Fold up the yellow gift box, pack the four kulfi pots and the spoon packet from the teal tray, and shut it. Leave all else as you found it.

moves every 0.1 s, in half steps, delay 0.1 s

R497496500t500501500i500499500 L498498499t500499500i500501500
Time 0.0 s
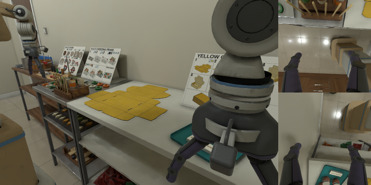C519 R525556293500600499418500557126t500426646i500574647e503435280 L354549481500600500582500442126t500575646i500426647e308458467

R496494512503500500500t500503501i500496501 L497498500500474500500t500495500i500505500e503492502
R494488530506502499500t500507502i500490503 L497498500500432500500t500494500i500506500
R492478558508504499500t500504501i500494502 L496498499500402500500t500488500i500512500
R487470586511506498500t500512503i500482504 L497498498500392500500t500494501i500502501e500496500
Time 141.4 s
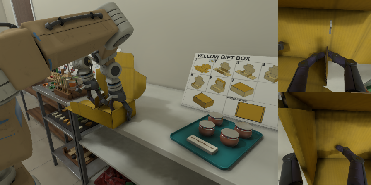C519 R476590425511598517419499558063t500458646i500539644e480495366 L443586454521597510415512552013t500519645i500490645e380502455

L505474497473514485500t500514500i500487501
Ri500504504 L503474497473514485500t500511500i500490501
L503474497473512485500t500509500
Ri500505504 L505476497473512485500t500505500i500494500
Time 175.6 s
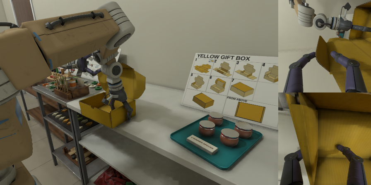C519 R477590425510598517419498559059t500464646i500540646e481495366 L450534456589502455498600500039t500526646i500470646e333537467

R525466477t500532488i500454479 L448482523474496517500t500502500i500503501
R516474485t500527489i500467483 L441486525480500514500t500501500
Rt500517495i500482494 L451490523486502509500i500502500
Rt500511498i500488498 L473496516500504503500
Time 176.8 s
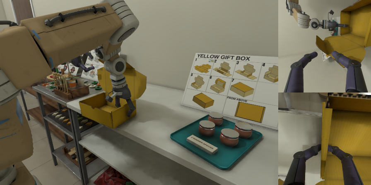C519 R482586422513598515419501559004t500487644i500508642e484491363 L437533469585513449497598519039t500528646i500472647e327527470

R506498505500512500500 L497500516536512492500
R508498509500514500500 L496502517536512489500
R506498508500514500500t500512495i500486494 L497502516536512489500
R503498503 L498504514535512491500
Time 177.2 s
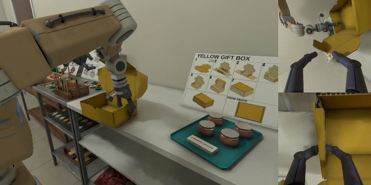C519 R483586424514598514424501565004t500487645i500507643e483492364 L436534473581520446506590543040t500528646i500472647e331519471

L500502516536512492500t500501500
R500498497503502500500t500514494i500484492 L498502514536510492500
Rt500517492i500480489 L498500514535510491500
R500498497500500500500t500520490i500476486 L498502514535512491500
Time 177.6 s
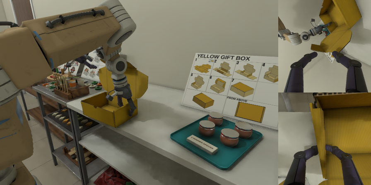C519 R483586424514598514426501567004t500487645i500507643e482493365 L435536477579529445517575564041t500529646i500472647e336512472

Rt500522488i500472482 L497502516535512491500i500499500
Rt500525486i500469479 L497502516538512490500
Rt500520490i500475485 L498502514538512490500
Rt500513494i500483491 L498500514535512491500
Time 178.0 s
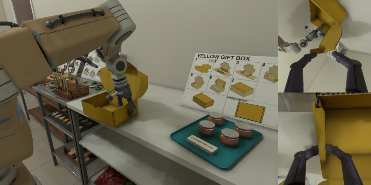C519 R483586424514598514426501567003t500488645i500507643e482493365 L435537481576537447528554579041t500529646i500471647e339506471

Rt500511495i500485493 L498500514535510491500t500501500i500499500
L497502516535510491500
L497504516535512491500
L498504514535512491500
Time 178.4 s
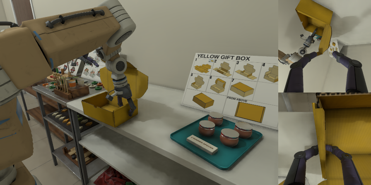C519 R483586424514598514426501567004t500487645i500507643e482493365 L434538485575545451538531587043t500530646i500471647e341501471

L498502514535510491500
L498502509528508492500
L498500506518506495500
L499500502510504498500
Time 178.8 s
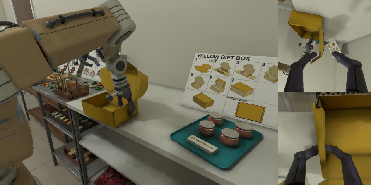C519 R483586424514598514426501567004t500487645i500507643e482493365 L434540489574550456546509588043t500530646i500470647e342498470

hold
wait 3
R501498496
R502498494 L500498494
hold
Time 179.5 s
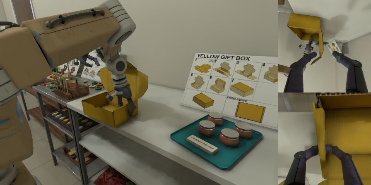C519 R483586424514598514426501567004t500487645i500507643e482493365 L434540489574551456547506588043t500530646i500470647e342498470

hold
hold
B502500500
B508500500
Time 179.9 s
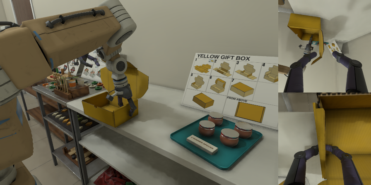C519 R484586424514598514426501567004t500487645i500507643e482493365 L434540489574551456547507588043t500530646i500470647e342498470

L500498497 B517500500
R503498500 B526500500
R503498500 B532500500
Rt500515493i500481489 B535500500
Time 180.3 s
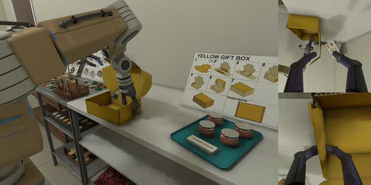C519 R489586430514598514426501567004t500487645i500507643e486493370 L439540495574551456547507588043t500530646i500470647e347498475

Rt500518491i500477486 B536500500
Rt500512495i500484492 B533500500
Ri500485493 B528500500
B521500500
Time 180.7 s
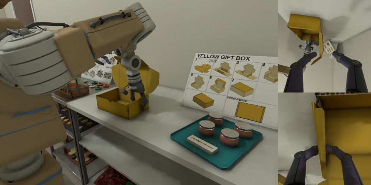C519 R498586441514598514426501567004t500487645i500507643e496493380 L448540506574551456547507588043t500530646i500470647e355498486

B512500500
Rt500515493i500481489
Rt500518491i500477486
Rt500517492i500478487
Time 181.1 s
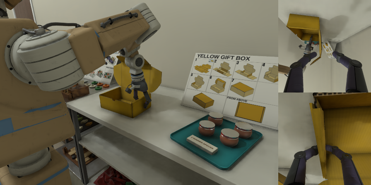C519 R501586444514598514426501567004t500487645i500507643e500493385 L451540509574551456547506588043t500530646i500470647e359498491

Rt500511495i500485493
hold
hold
hold
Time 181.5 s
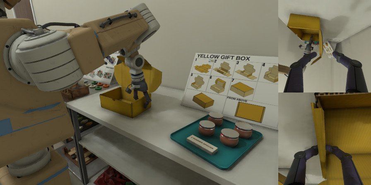C519 R501586444514598514426501567004t500487645i500507643e500493385 L451540509574551456547507588043t500530646i500470647e359498490

Rt500509496i500488494
Rt500503499i500496498
Rt500499500i500501500
Rt500497500i500503500
Rt500495500i500505500
Rt500487500i500516502
Rt500489501i500516503
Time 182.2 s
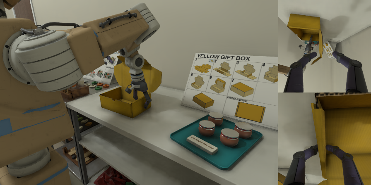C519 R501586444514598514426501567011t500483645i500511643e500493385 L451540509574551456547507588043t500530646i500470647e359498490

hold
hold
hold
R500494497
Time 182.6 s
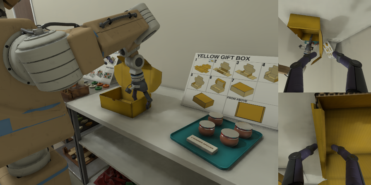C519 R501586444514598514426501567037t500473646i500526646e500493385 L451540509574551456547507588043t500530646i500470647e359498490

R500484497500498500500i500501501
R498466496t500498500i500502501
R500438494500494500500i500502500
R502416494500492500500t500497500i500503500
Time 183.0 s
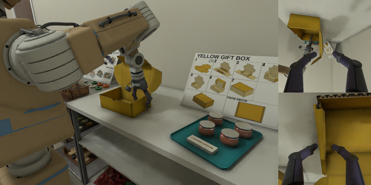C519 R501583444514598514425501566039t500472646i500527647e500491384 L451540509574551456547507588043t500530646i500470647e359498490

R504404493502490501500
R508414485502490501500t500495500i500505500
R528446458503482500500t500491500i500510500
R552476428504474498500t500496500i500505500e557474425
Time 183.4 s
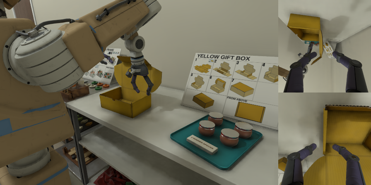C519 R502565443513598516421500561046t500468646i500531647e500480379 L451540509574551456547507588043t500530646i500470647e359498490

R569494412504470498500t500489500i500512500e569484406
R572502411504472498500t500495500i500505500e564498405
R579502412504472498500t500491500i500509500e558504400
R582498418506472500500e551514402
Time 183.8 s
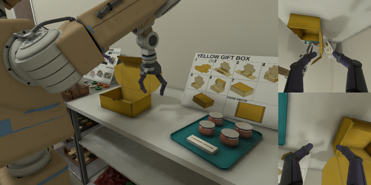C519 R515563427511597522410500544067t500458646i500541647e514476360 L451540509574551456547507588043t500530646i500470647e359498490

R584500419504472498500e547528403
R584502419504472498500e541538408
R584504419504474498500e530538414
R582502421504474498500e522540423
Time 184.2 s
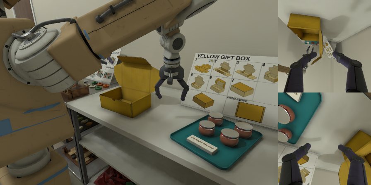C519 R532563411506596528403499525077t500453646i500546647e524481338 L451540509574551456547507588043t500530646i500470647e359498490

R584500422505474497500e514536435
R584502425505474497500e510534453
R580518432504476495500e508532470
R567536442503480497500e509536487
